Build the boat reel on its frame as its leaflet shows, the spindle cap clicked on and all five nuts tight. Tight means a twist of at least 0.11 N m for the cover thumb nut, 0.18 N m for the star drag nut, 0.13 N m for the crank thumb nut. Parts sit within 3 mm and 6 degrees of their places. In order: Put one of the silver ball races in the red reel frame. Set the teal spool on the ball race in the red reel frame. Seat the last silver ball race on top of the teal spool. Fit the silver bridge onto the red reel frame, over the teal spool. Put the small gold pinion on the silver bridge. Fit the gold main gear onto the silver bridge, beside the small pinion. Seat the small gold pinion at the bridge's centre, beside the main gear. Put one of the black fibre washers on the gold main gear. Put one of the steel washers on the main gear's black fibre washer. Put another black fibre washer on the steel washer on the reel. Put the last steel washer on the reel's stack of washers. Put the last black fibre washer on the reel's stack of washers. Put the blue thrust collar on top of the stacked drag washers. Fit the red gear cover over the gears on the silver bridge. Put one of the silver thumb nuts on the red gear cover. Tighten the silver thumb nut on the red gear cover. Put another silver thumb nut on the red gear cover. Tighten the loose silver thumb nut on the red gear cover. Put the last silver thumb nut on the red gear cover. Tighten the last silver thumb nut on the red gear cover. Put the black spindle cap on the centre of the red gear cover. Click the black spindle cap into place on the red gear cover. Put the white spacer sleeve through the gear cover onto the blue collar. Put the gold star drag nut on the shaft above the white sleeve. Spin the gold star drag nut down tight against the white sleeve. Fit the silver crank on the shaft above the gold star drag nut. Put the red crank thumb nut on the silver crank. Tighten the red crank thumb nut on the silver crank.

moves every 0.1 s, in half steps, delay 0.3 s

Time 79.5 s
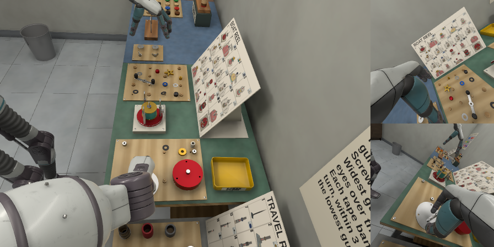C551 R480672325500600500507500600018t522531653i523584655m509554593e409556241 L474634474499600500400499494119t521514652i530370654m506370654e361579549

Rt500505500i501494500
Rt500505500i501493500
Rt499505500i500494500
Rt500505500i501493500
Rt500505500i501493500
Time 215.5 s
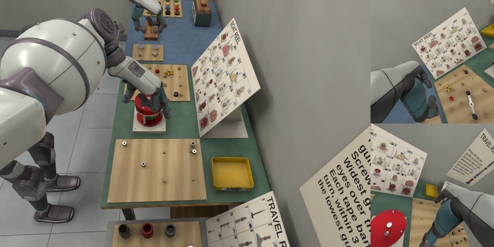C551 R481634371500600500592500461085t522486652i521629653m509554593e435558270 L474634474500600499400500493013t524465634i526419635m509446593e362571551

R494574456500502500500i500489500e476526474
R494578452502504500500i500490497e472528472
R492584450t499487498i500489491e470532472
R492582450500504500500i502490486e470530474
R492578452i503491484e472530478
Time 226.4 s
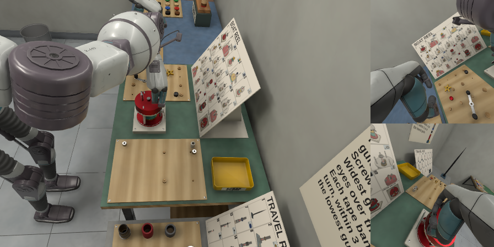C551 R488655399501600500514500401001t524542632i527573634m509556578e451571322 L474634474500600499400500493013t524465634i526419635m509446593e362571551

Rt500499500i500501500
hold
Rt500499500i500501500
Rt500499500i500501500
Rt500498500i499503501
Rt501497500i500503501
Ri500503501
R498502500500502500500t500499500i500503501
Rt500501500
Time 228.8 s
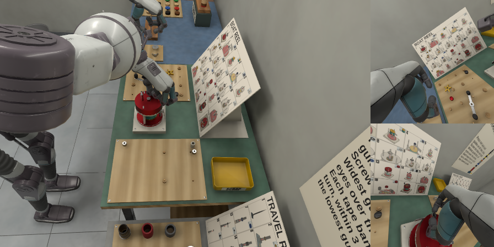C551 R489655398500600500581500441005t524539633i526577635m509554587e452555309 L474634475500600499400500493013t524465634i526419635m509446593e362571551

R502500500500504500500i503485492m500500496
R502500500502536500500t502519491i501484492m500500496
R502500504502578500500t503518491i498486492m500500496
R500502504500604502500t503517492i500487493m500500496e501560566
R500502502500608502500t502513494i501489495m500500497e501548568
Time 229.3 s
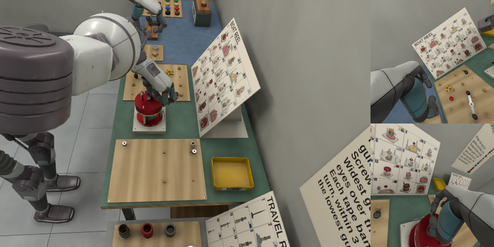C551 R489655397500600500580500440000t524542632i532572633m509554588e452556309 L474634474500600500400500493013t524465634i526419635m509446593e362571551

R500502502500574502500t501506498i501495498m500501500e502524548
R500502500498532502500t501500500i501500500m500500502
Rt500499500i501500500
Ri500501500
Rt500499500i500502500
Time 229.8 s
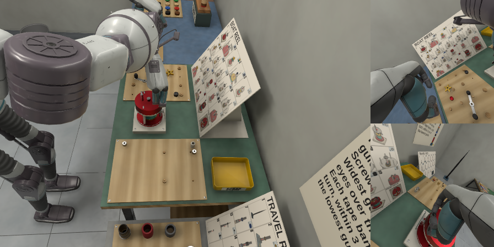C551 R488655398501600501517500401001t523542633i527572634m509554583e452567322 L474634475500600499400500493013t524465634i526419635m509446593e362571551

Rt501498500i500503500
Ri500503500
Rt501498499
Rt500498499
R500500500500496500500
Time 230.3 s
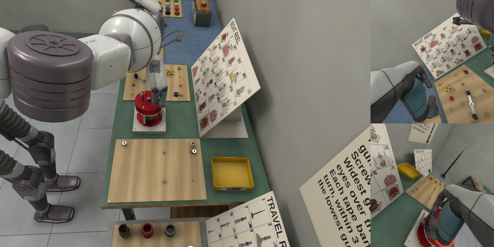C551 R488655398500600500514500401005t524539633i528575634m509554585e453567323 L474634474500600499400500493013t524465634i526419635m509446593e362571551

R502500500500464500500t499500500i500501500m500500501
R504500498500422500500t500501501i499501500m500500504e504456458
R504498498500398500500i499502501m500500505
R502498496502394500500m500500505e497438428
R500500496502426500500
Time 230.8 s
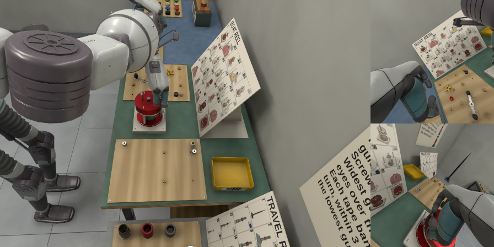C551 R489656398500600500531500405008t524537632i528576634m509554585e453566322 L475634474500600499400500493013t524465634i526419635m509446593e362571551

R500498498502468500500i499500500
hold
Rt500501500i499499500m500500502
R500500500t500505500i500496500
Ri500495500
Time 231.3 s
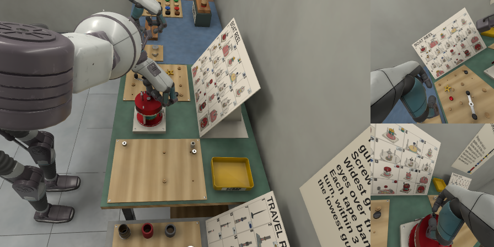C551 R489655398500600500581500441008t524538633i527578635m509554591e453554310 L474634474500600500400500493013t524465634i526419635m509446593e362571551

Rt500501500i500499500
Rt501505497i501496497m500500498
Rt501512494i502490494m500500496
Rt502519490i503484491
Rt502517491m500500496
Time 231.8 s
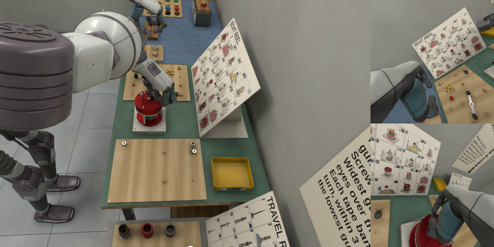C551 R489655398500600500581500441004t524540634i527574635m509554593e453554309 L474634474500600499400500493013t524465634i526419635m509446593e362571551

R502500500500502500500t503518492i503485493m500500496
R502500500500536500500t503517492i503486493m500500496
R500500500502580500500m500500496e502542552
R500502502502604502500t502515493i501488494m500500496
R500502504500606502500t502512495i501491496e499558564
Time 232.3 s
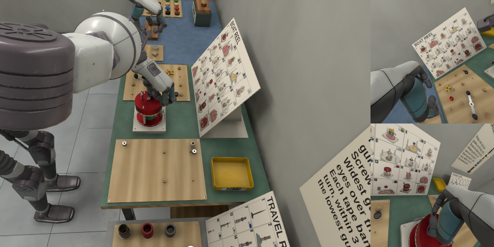C551 R489655398500600500579500438001t524542633i527572634m509554586e453555310 L474634474500600500400500493013t524465634i526419635m509446593e362571551

R500502502498574502500t501505498i501496498m500500501
R500502500498532502500t501500500i501500500m500500503
Rt500499500
Rt501499500i500501500m500500501
Rt501499500i500501500
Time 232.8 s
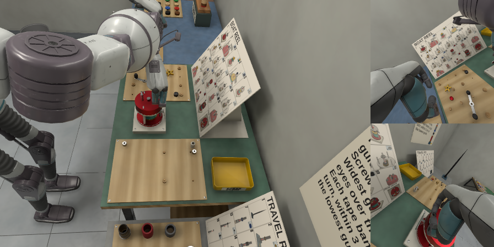C551 R488655398500600500515500401001t524542633i528572634m509554583e453567322 L474635475500600499400500493013t524465634i526419635m509446593e362571551

Rt501498500i500503500
Ri500503500
Rt500498499
hold
R500500500500498500500
R502500500500464500500i500501500m500500501
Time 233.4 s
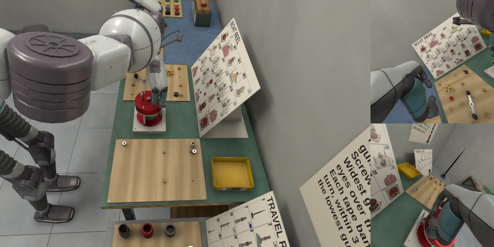C551 R488655398500600500514500401006t524538633i528575634m509554585e452567323 L474634474500600499400500493013t524465634i526419635m509446593e362571551

R504500500500422500500t500501501i499502501m500500504e504454458
R504498498502398500500i499502501
R502498496502394500500e497438428
R498500496500426500500i499501500m500500502
R498498498502468498500m500500502
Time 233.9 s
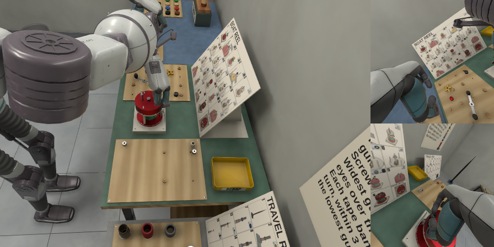C551 R489656398500600500540500408007t524537632i528576634m509554586e453563320 L475634475500600499400500493013t524465634i526419635m509446593e362571551

hold
Rt500501500i499499500m500500503
R502500500500500500500t500505500i500496500
Ri500495500
Rt500499500i500498500
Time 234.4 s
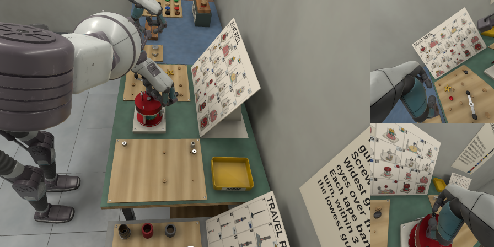C551 R489656398500600500581500441007t524538633i527578635m509554590e452555309 L474634474500600499400500493013t524465634i526419635m509446593e362571551

Rt501503498i501498498m500500499
Rt501510495i501492496m500500497
Rt502518491i503486492m500499496
Rt503519491i503486492m500500496
R502498500500504500500t503519491i503485492m500500496
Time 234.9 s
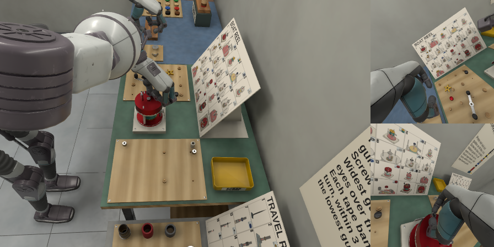C551 R489655398500600500581500441004t524540633i527574635m509554593e452555309 L474634474500600499400500493013t524465634i526419635m509446593e362571551

R502498500500536500500t502516493i502486493m500500496
R502498500502578500500t502515494i501487494m500500496e504540552
R500500502502604502500t502513494i502489494m500500496
R500500502500608502500t502511495i502492495e499556562
R500500500498574502500t501504498i501496498m500500501
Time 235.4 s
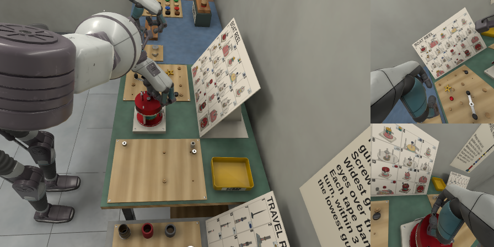C551 R489656398500600500575500433000t524543632i527572634m509554586e453557311 L474634474500600500400500493013t524465634i526419635m509446593e362571551

R500500498498532500500t501500500i500499500
Rt501499500i499500500
Rt501500500i500501500m500500501
Rt501500499i500502500
Rt500499499i499503500
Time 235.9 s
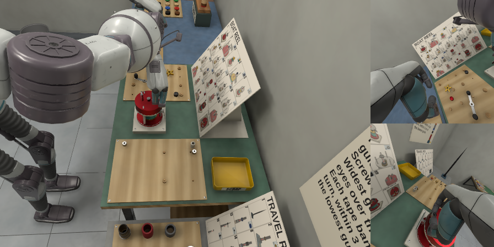C551 R488655398500600501514501401001t523541633i527572634m509554584e452567323 L475634475500600499400500493013t524465634i526419635m509446593e362571551

Rt500498499i499503500
hold
Ri500502500
hold
hold
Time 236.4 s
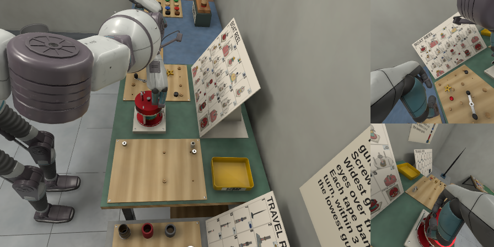C551 R488656398501600500514500401005t523539633i527575634m509554585e452567323 L474634474500600499400500493013t524465634i526419635m509446593e362571551

hold
R500500502500500502500i500499500
R500500504498492502500
R500498502498456500500t500501500
R502498500500416500500e504452456
R504498496500394500500
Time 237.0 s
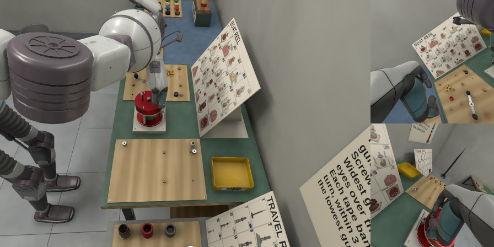C551 R488656398500600500514500401007t523538632i527576634m509554585e452567323 L474634474500600499400500493013t524465634i526419635m509446593e362571551

R502498494500396500500i499501500m500500502e497440430
R498500496502434500500i500502501m500500504
Rt501500501m500500505
R500500502502496500500i500502501m500501505
R502500502t501502501i500499501m500501504
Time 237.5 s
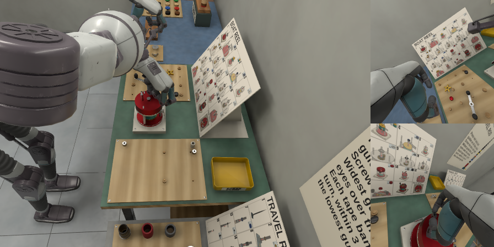C551 R489656398499600498578500438006t523538632i527576634m509554586e453557313 L474634474500600499400500493013t524465634i526419635m509446593e362571551

Rt500505500i500495500
Rt500502500i500498500
Rt501505498i501496498m500500499
Rt501511495i502491495m500500496
Rt502518491i503485491
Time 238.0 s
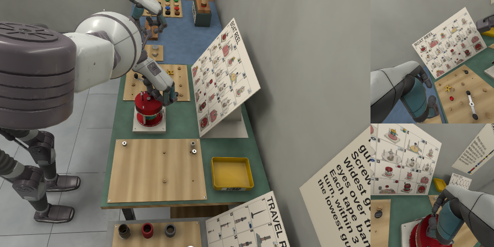C551 R489655398500600499581500441003t524541633i527575636m509554592e453555310 L474634475500600499400500493013t524465634i526419635m509446593e362571551

R502500500500508500500i503485492m500500496
R500498500500544500500t502517492m500500496e502522532
R500498500500586500500t502515493i502487493m500500496e502542556
R500498502500606500500t502514494i500488494m500500496
R500500504500602500500t502510496i500492496m500500498e501544562
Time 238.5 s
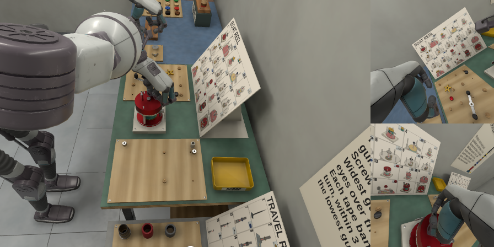C551 R489656398500600500577500437000t524543632i528572634m509555588e453555310 L474634474500600499400500493013t524465634i526419635m509446593e362571551

R498500502498566502500t501503499i501497499m500500501
R498500500498526502500t501500500i501500500m500500502
R498500498t501499500m500500502
Ri501501499
Rt500500499
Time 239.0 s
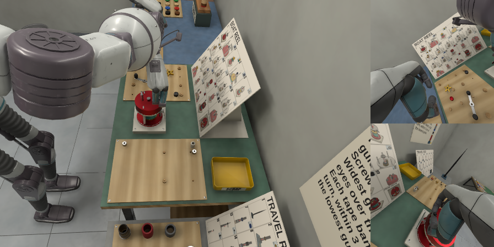C551 R488655399500600500514500401001t523543633i528573635m509555585e453566323 L475634474500600499400500493013t524465634i526419635m509446593e362571551

Rt500498499i501503499
Ri501503500
Rt500497499
Rt500499500i500502501m500500501
R500500500500492500500i498501501m500500504
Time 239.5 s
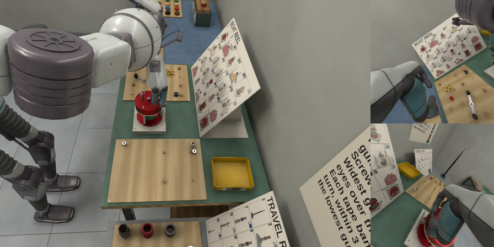C551 R488656399499600500514500401004t524540632i529575634m509555586e453566324 L474634474500600499400500493013t524465634i526419635m509446593e362571551

R502500500500456500500t500500501m500500505e504470480
R504498498500416500500i498501501m500500505
R504498496500394500500e501438438
R502500496500398498500i499501500
R500498498502434498500
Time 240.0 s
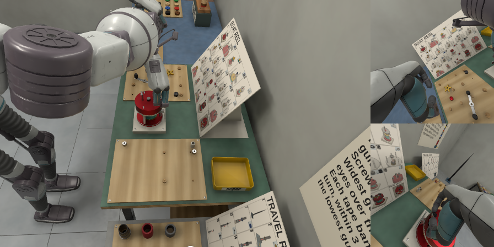C551 R488656399499600500527500404007t524539632i528577635m509554589e453564323 L474634474500600499400500493013t524465634i526419635m509446593e362571551

hold
R500500500502496500500m500500501
Rt501502500i500498500e500494500
Rt500505500i500495500
hold
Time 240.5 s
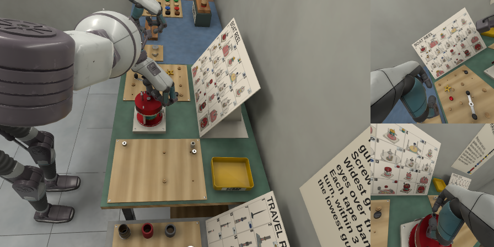C551 R489655398500600499581500441008t524538633i527579635m509554592e453554311 L474634474500600500400500493013t524465634i526419635m509446593e362571551

Rt500499500i499500500
Rt501503498i501497498m500500499
Rt502510495i502490495m500500496
Rt502518491i503484491
Rt502518491i503485492m500500496
R500500502500508500500t502519492i503484492m500500496
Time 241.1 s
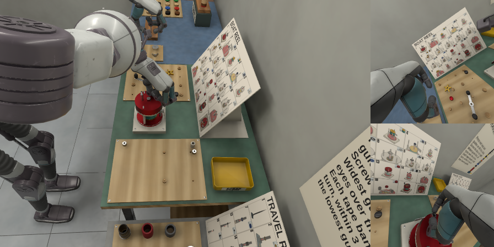C551 R489655398500600500581500441004t524540633i527575635m509554593e453553311 L474634474500600499400500493013t524465634i526419635m509446593e362571551

R500500502500544500500t502517492i503485492m500500496
R500500502502584502500i503486493m500500496e504544554
R498502504502606502500t502514493i503487493m500500496
R498502504500604502500t501510496i501491496m500500498e498556558
R500502502498566502500t501503499i499496499m500500501
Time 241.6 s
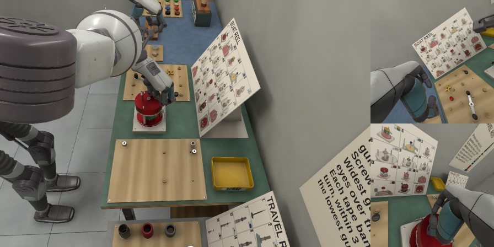C551 R489655398501600500573499431000t524543633i527573635m509555586e453555313 L474634474500600500400500493013t524465634i526419635m509446593e362571551

Rt501500500i499500500m500500503
R500502500500504500500t501499500i500501500
Rm500500501
Rt501499499i500501499
R500502500t500497499i499503499
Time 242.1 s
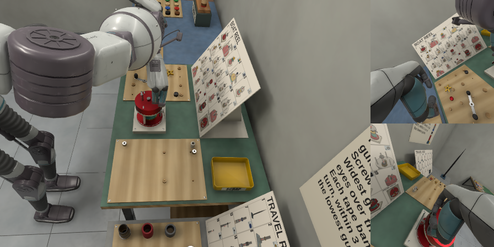C551 R488655399500600499514500401001t523542633i527573635m509554584e453565324 L475634474500600500400500493013t524465634i526419635m509446593e362571551

hold
Ri499503500
Rm500500503
R500500500500494500500t500500501i500501501m500500505
R502500498500456500500m500500506
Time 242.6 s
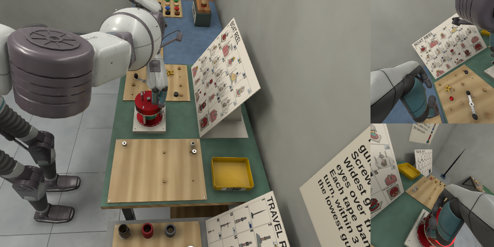C551 R488655399500600500514500401006t524539632i527576634m509555585e453566324 L474634474500600499400500493013t524465634i526419635m509446593e362571551

R502500498500414500500e504452454
R502500496500394500500
R502498496500398500500e495442434
R500498498500434500500
hold
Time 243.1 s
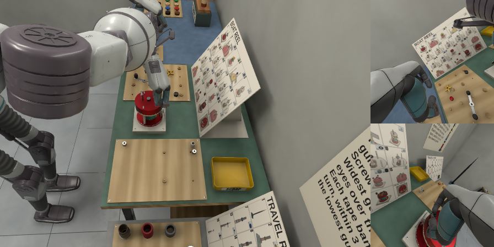C551 R489656399500600500544500410007t524538633i526578635m509554591e453561320 L475634475500600499400500493013t524465634i526419635m509446593e362571551

R500504502502496500500m500500501
R502500502t500502500i500498500
Rt500505500i500495500
hold
Rt500499500i500500499
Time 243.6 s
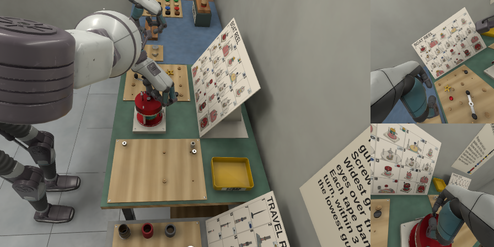C551 R489656398500600499581500441007t524539633i526578635m509554592e453553311 L474635474500600499400500493013t524465634i526419635m509446593e362571551

Rt501504497i501497497m500500499
Rt502511494i502490494m500500496
Rt502519490i503484491
Rt502518491i503485492m500500496
R500498500500508500500t502519491i503484492m500500496
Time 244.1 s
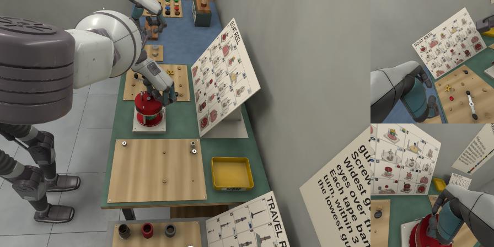C551 R489655398500600499581500441002t524541633i527574634m509554592e453553311 L474634474500600499400500493013t524465634i526419635m509446593e362571551

R500498502502544500500t502518491m500500496e504522530
R498500502502584500500t502517492m500500496
R498502502502606502500t502515493i503486493m500500496e501558564
R498502504500604502500t501511495i502490495m500500498
R498502502500566502500t500504498i500497498m500500501
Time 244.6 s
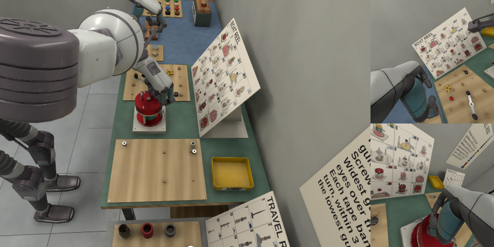C551 R489655398500600500567500425000t524543633i527573634m509555585e453555313 L474634474500600500400500493013t524465634i526419635m509446593e362571551

R500502500500524502500t500499500i499500500m500500503
R500502500i500501500
Rt500499500i500501500m500500501
Ri500501500
Rt500497500i499503500
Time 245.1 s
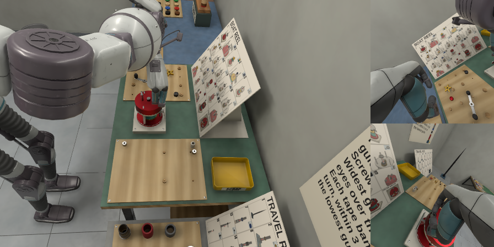C551 R488655399500600500514500401002t524542633i527573634m509554585e453566324 L474634474500600499400500493013t524465634i526419635m509446593e362571551

hold
hold
Ri499502500
Ri500501500
hold
Rt500501500i500499500
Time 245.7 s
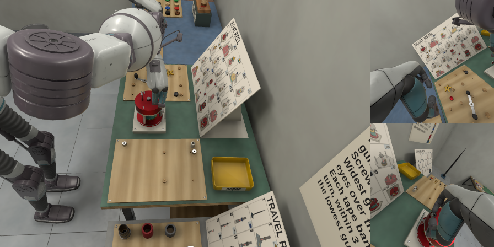C551 R488655399499600500514500401007t524538633i526578634m509555585e453566324 L474634474500600499400500493013t524465634i526419635m509446593e362571551

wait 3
R500500498500494498500m500500502
R502500498500456498500t500499500i500501501m500500504e504472478
R502500496500416500500m500500505
R502498496500396500500e501440440
R502498496500398498500
R500498498500434498500m500500501
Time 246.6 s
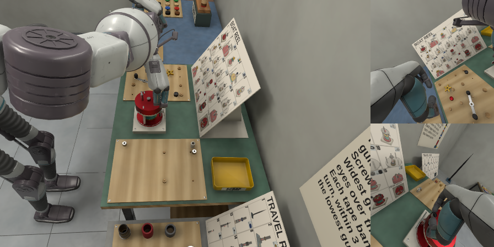C551 R489656398500600500535500406007t524539633i526577635m509554588e453564322 L474634474500600499400500493013t524465634i526419635m509446593e362571551

R498502498500474500500m500500501
Rm500500502
Rt500502500i500498500
Rt500505500i500495500
hold
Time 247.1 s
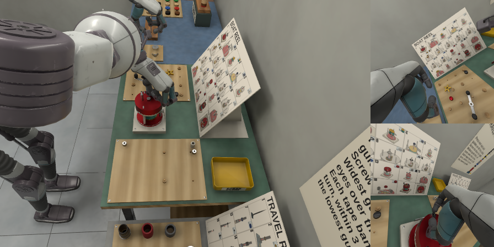C551 R489655398500600499581499441008t524538633i526578635m509554591e453554310 L474634474500600500400500493013t524465634i526419635m509446593e362571551

Rt500501500
Rt501504498i501497498m500500499
Rt501511494i502491494m500500496
R500500500502508500500t502516491i503486491e502498506
R500498500502544500500t501514493i502488493m500500496e504518532
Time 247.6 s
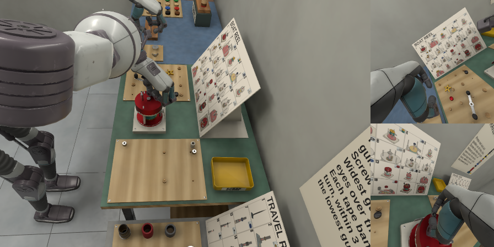C551 R489655398500600499581499441003t524541634i527574636m509554592e453554310 L474634474500600499400500493013t524465634i526419635m509446593e362571551

R500498502500584500500t502514494i502487494m500500496
R498498502500606502500t502513495i502488495m500500496e501558566
R498498502500604502500t502510496i502492496m500500498
R498500502498566500500t501503498i501497498m500500501
R500500500498526500500t500500499i500500499m500500503
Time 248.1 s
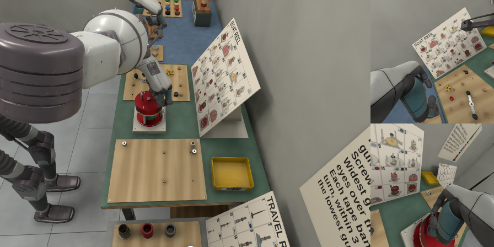C551 R488656398500600500551500414000t524543632i527572634m509555586e453559316 L474634474500600500400500493013t524465634i526419635m509446593e362571551

Rt500499500i499501500
hold
Rt501500499i500501499
Rt501498499i500503499
hold
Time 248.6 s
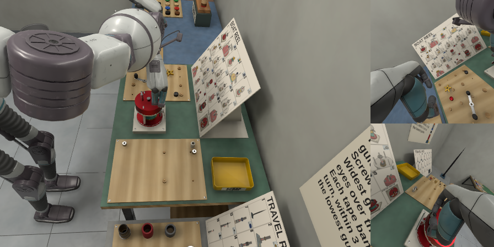C551 R488655398500600500513500401003t523540633i527573634m509554588e453567324 L474634474500600500400500493013t524465634i526419635m509446593e362571551

hold
hold
R500500500500492500500t500500501i500502501m500500502
R502500500500456500500m500500504e504470478
R502498498500416500500t500500501i499502501
